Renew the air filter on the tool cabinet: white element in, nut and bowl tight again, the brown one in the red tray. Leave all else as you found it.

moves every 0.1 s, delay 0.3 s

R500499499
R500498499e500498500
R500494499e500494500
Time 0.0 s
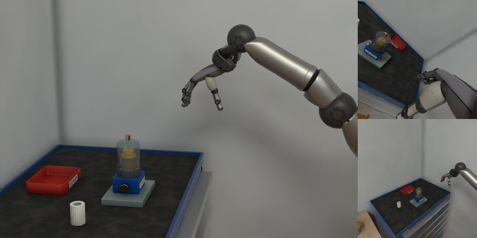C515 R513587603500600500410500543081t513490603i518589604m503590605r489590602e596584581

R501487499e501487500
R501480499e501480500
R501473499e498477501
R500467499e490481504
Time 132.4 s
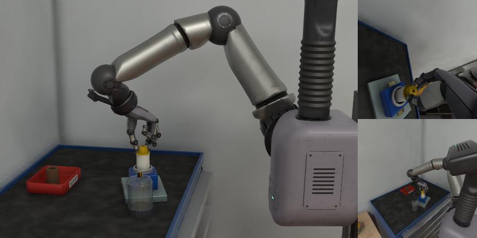C515 R476606575500600500584500554017t514525604i520554605m505554605r491536547e523533575

R501499499500474500500t500498500i500502500m500502500
R501499499500456500500t501497500i500503500m500503500e519489498
R501499500500441499500t501497500i500504500m500504500e526490513
R501499500501431500500t500495500i500504500m500506500r500499503e534492525
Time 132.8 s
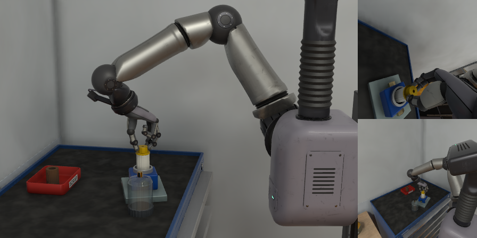C515 R476606575500600500582500557019t513523604i519555606m505554605r491536547e524532573

R501499499501427500500t499497500m501504500r500498505
R500499498501428500500r500498506e539503545
R500499497500431500500r500499505e532525570
R500500497500432500500r500499504e526553594
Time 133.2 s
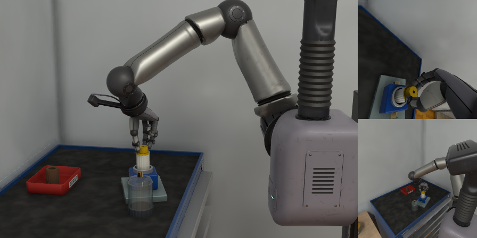C515 R476606575500600500540500592027t514520604i519559606m505559605r491536547e531528575

R499500498500431500500e522581603
R499499499500429501500
R499499498500427502500e520621579
R500499498500426502500e520624557
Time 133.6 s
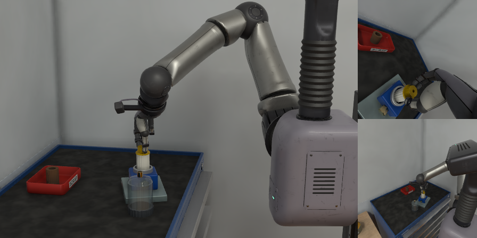C515 R477606575501600500465501594031t513518604i519561606m505561605r491534554e541533594

R500499499501426501500
R500500502501425501500
R500500502501425501500
R500500501500424501500
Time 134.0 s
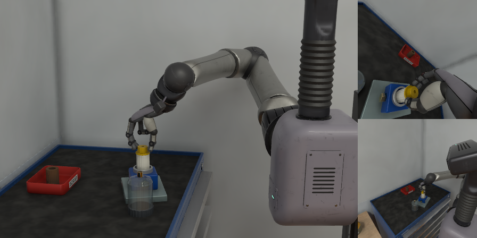C515 R476606574501600499409501541031t513518604i519561606m505561605r491533555e548567622

R500499500499424501500
R499499499499423501500e489481498
R499498499499423501500e476469494
R498498498498423501500
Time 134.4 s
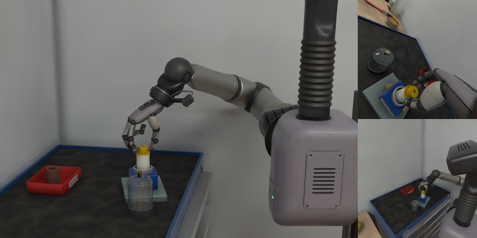C515 R477606575502600501407502462031t513518604i519561606m505561605r491533555e552588626

R498498497498423501500
R499498497498423501500
R499498497498423500500
R500498497499423500500
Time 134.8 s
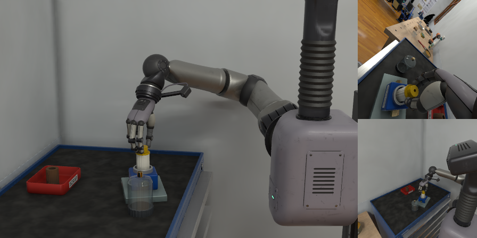C515 R477606576501600502465503406031t513518604i519561606m505561605r491533555e547580625

R500499497499423499500
R500499498499430499500t500503500i500498500m500499500
R500499498499443499500t501513498i500493499m500494499r500501499
R500499499499461499500t500504500i501494499m500495500r500500501e483487482
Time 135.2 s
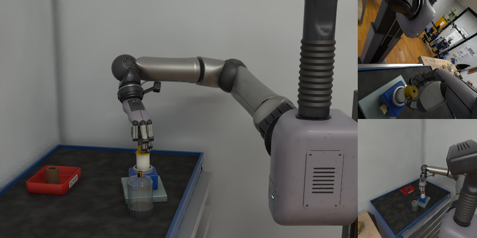C515 R476606575500600501545501411031t513518604i519561606m505561605r491533555e532569618

R501499499t499503501i501495500r500500501
Rt499496501i500501500m500496501e498489493
R501499499501498500500t500506498i499497499m500497499
R501499499501506501500t502521492i498490497m499492496r500500498
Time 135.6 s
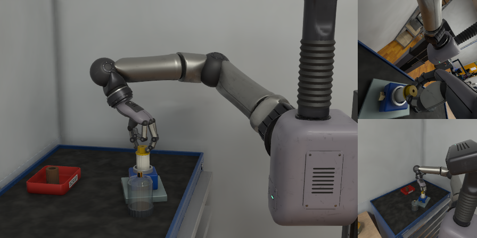C515 R476606575500600500591500458021t514523604i520556605m505557605r491534555e521564609

R500500499501515501500t502526490i498488496m499490495
R501499499500531501500t502523491m499490495r500500497
R501499499500549501500t502524491i498487496m500488496
R501499499500564500500i499486496r500500498
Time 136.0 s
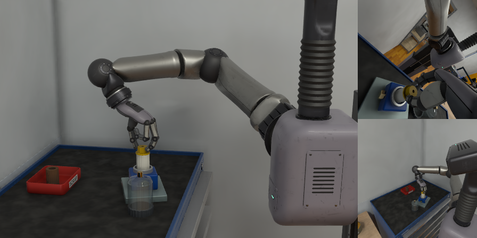C515 R476606575500600500593500464019t514523604i520555605m505555605r491534555e521561608

R501499499499572500500t502525490m500488495r500500498
R501500499499575500500t503528488i498486495m500487494r500500498
R500500499499576500500t504530487i497486494m499486493r500500498
R500500498499576500500t505530486i497485494m499485492r500500498e548551527
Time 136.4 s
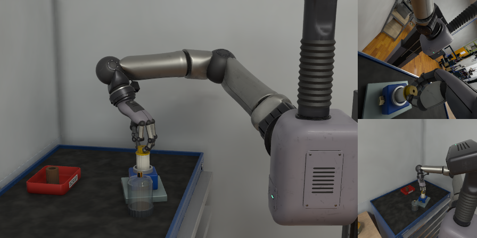C515 R476606575499600501562502421017t513524604i520554605m505554605r492534552e531564615

R500500497499576501500t506529487i498486494m499485493r500501498
R499500498499577502500t506528488i498487495m500486494r500501498
R499499498499577502500
R499499498499578502500
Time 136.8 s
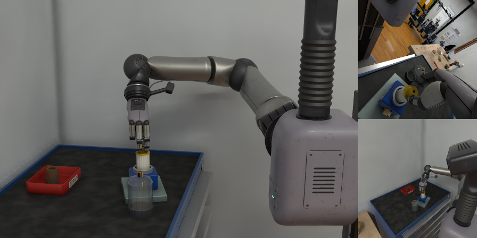C515 R477606575500600502495502400017t511525604i520553605m504554604r492534550e543572622

R499499499499578502500t507527488r500501499
R499499499499578502500
R499499499499577502500e484473496
R500499499500577502500
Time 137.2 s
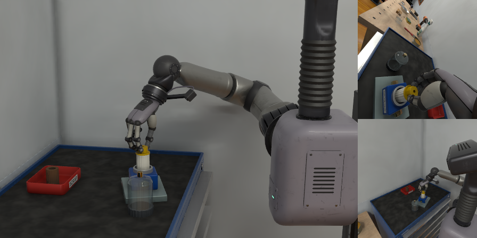C515 R477606575501600502423502436016t511525604i520553604m504554604r491535548e552587626

R499499498500577502500
R499499498501577502500
R499499499501577502500t504527488i497485494r500501499
R499499499502572501500e458439459
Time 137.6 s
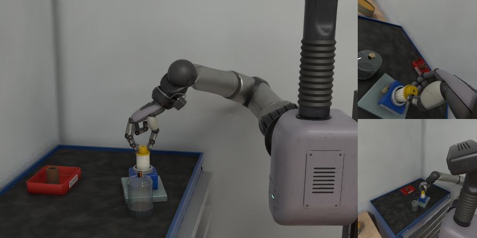C515 R476606575501600500403501524016t513525604i520554605m504554605r491536547e546577624

R500499499502563501500e467445458
R500499499502548500500e479456465
R500499500502530500500t505528487i498484494
R500499500501515500500
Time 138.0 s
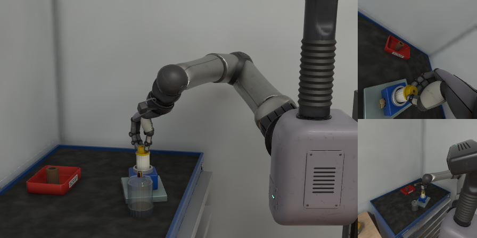C515 R476606575500600498442501582017t513525604i519554605m504554604r491536547e535563617

hold
hold
hold
hold
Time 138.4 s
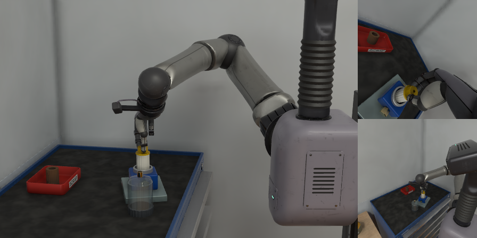C515 R476606575500600500480500598016t512525604i519554605m504554605r491537547e530552608

R500499499500514500500t504525490i498486495m501488495e497485486
R500499499500529500500t504522492i498488496m501490496e493474473
R500499499500541500500t504520493m501491496e490468464
R500499499500546500500t504519493i499489496e490468459
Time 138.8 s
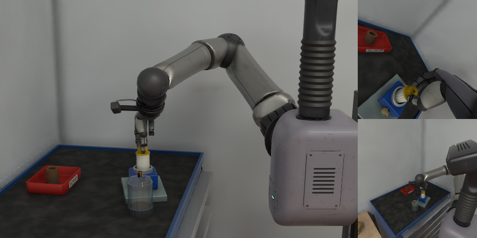C515 R476606575500600500482500598017t512525604i519554605m504554605r491537547e530552608

R501499499500548500500t504518494i499490497m500491497e491469456
R501499499501546501500e492473456
R501499499501534501500t505517495m499492497
R501499499i498491497
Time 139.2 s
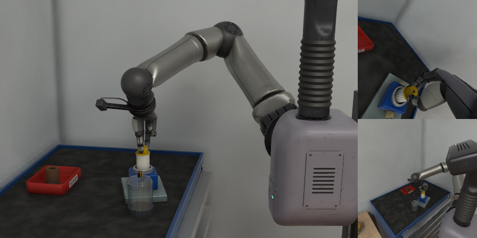C515 R476606575500600500523500597017t512524604i520554604m506554605r491537547e527543599

Rt507517495
R501499499500503500500t508517495
Rt509517495
hold
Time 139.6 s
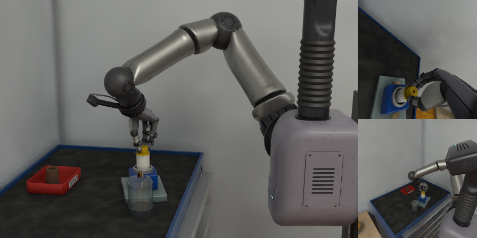C515 R476606575500600500555500583017t510524604i520553605m505555605r491537547e525537588

R501499498500501500500
R501499498500503500500e500496494
R501499498500508500500e500494489
R501499498500517500500t510517495e498491481
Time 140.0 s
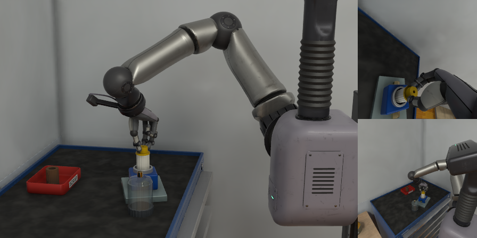C515 R476606575500600500556500583017t510524604i520553604m505555605r491537547e525537587

R501499498500525500500e496491477
R501499498500522500500
hold
hold
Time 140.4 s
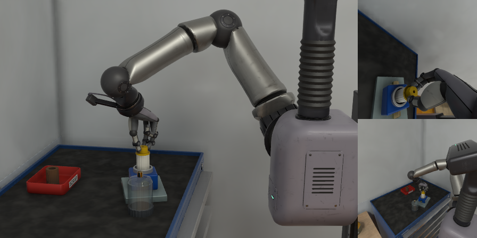C515 R476606575500600500564500577017t510524604i520553605m505555605r491537547e525535585

Rt511517494
hold
hold
Rt506509498i499496499m500495498e501498495
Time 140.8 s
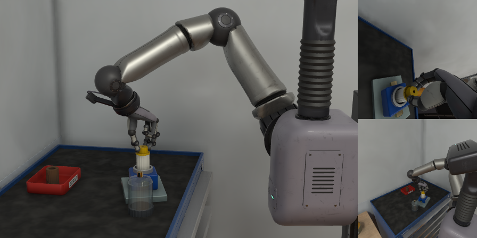C515 R476606575500600500575500566017t510524604i520553605m505555605r491537547e524534580

R501499499500497500500t499500500i500499500m500499500e503495491
R501499499500483500500t500498500i500501500m500501500e509491490
R501499499500466500500t500497500i500503500m500503500
R502499499500448500500t501496500i500504500m500504500e523492511
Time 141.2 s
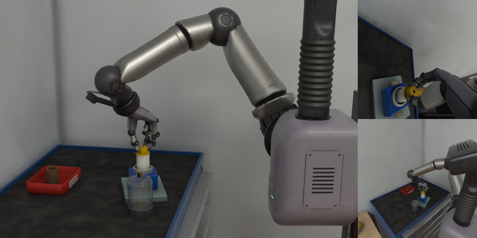C515 R476606575500600500575500566018t511524604i520553605m506555605r491537547e524534580

R501499499501437500500t501500500i499500500m500500499e529495524
R501499499501441500500t501499500i500501500m500501500r500499502
R500499498501453501500t502505500i499497500m500496500r500497509
R500499498500471501500t502505500i500497500m500496500
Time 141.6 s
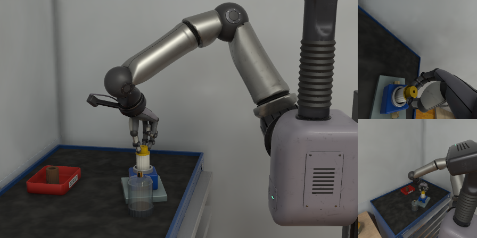C515 R476606575500600500546500589025t510520604i521557605m506559605r491537547e528531578

Rt501500500m500495500
R500499498500495500500t501506499i500499500m500498499
R500499499500501500500t502520493i499492497m499492496r500501499
R500499498500510500500t503533486i498486495m499486494r500500497e493501496
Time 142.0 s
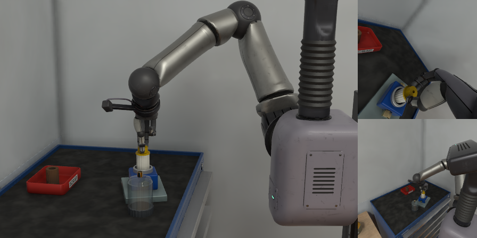C515 R476606575499600500499500600021t512522605i520555605m506556605r492533554e536530585

R500499499500521500500t504535483i497484494m499485493
R500499499500536500500i497483494m499484493r500500498
R501499500500545500500i497483493m499483492r500500498e476503482
R501499499500538500500i498484494r500500498
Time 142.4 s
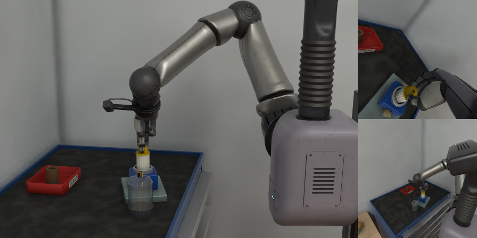C515 R476606575499600500502500600017t513525604i520554605m505554605r491534553e536530586

Rt509531486i498486495m501484493r500500498
Rt511528488i498488496m501485494r500500498
Rt513525490i498491497m501487495r500501498
R503499498t513522492i498493497m500489495r500501498
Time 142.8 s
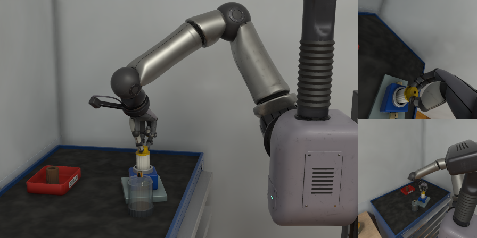C515 R475606575499600500543500590015t505526603i520551604m504555605r491534551e529531580

Rt513518494i498494498m500490496r500501498
R503499498500501500500t513517495i498494498
R503499499500504500500t513517495r500501499
R503499499500508500500t513517495r500501499
R502499499500518500500
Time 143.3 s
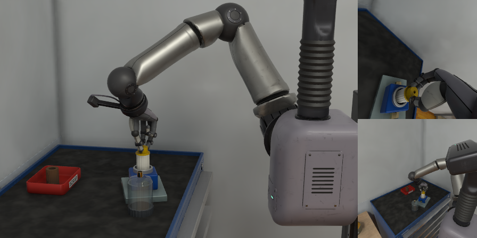C515 R476606575499600500546500589016t506525603i520552605m505556605r491535548e529531580

R502499498500525500500t514518494e489504495
R502499498500523500500
hold
hold
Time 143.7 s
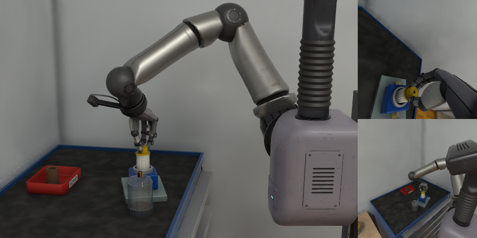C515 R476606575499600500552500586017t507525604i520552605m505555605r491536547e528531579

hold
hold
Rt502514495m500488495
Rt499509497i499496498m500491496
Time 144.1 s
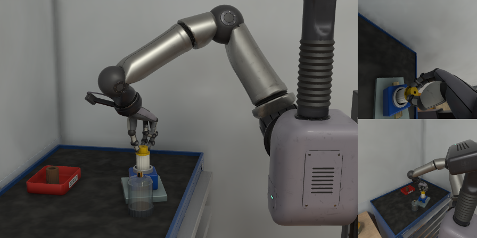C515 R475606575499600500567500574016t513525604i520551605m505556605r491536547e525532578

Rt499503499i500499499m500497499
R504498496t500499500i500501500m499501500
Rt500498500i500502500m499502500
Rt500497500i500503500m500503500
Rt500496500i499504500m500504500
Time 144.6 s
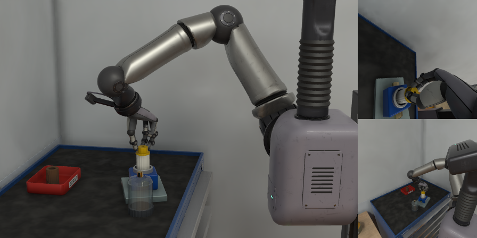C515 R475606576499600500568500574014t519527603i520551604m505556605r491536547e525532578

Rt496486501i500514501m500511500r500499504
Rt493474500i501525500m500518500r500498505
Rt494474500i500525500m500519500r500498506
Rt496484500i499514500r500499505
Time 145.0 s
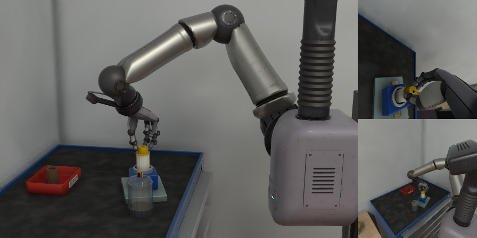C515 R476606575500600500568500574027t519521604i520558605m505562605r491536548e525532578

Rt498495500
Rr500500502
hold
hold
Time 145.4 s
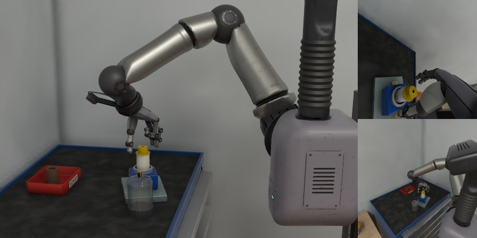C515 R476606575500600500568500574071t513497604i520581605m505580605r492534554e526532578

R500497499500497500500
R500487499500479500500
R501478496500458500500t500499500i500501500m500501500e526491510
R501475486501441500500e533490514
R502480474501432500500e532494519
R501488461501428500500e520507532
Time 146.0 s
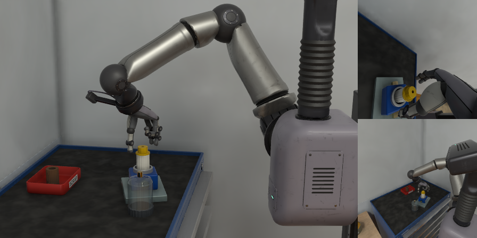C515 R476604575500600500560500580071t512498604i520581606m505581605r491534555e526532578

R501495451501427499500e504523545
R500498446501427500500e489538553
R500500446500427501500e486540548
R500502449499428501500e491536540
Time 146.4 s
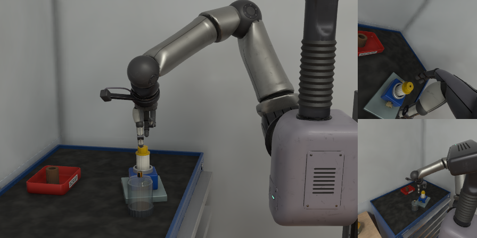C515 R476598567500600500491500600073t512497604i520582605m505582605r491534555e536530584

R501507454499428501500e498532534
R501516466500430500500e503538537
R501524479500436500500
R500521490500454500500
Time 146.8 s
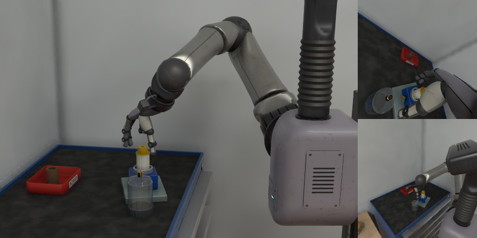C515 R476599551500600500423500564073t512497604i520582605m505582605r491534555e533540599

R500514496
hold
hold
hold
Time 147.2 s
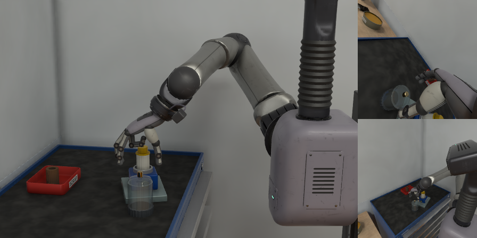C515 R476605544500600501400499503073t512497604i520582605m505582605r491534555e534553611

hold
R501512501
R501524502t500507501i500497500m500497500
R501533502t500502500i500498500m500499500
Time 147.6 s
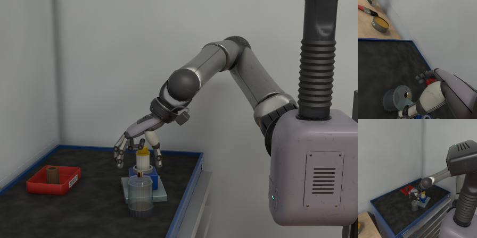C515 R476606544499600501400499500073t512497604i520582605m505582605r491534555e534554611

R500534501500499500500t500508501i500497501m500496500
R500526500t500500499i500498500m500497500
Rt500508500i500490500m500489500
Rt500508499m500490500
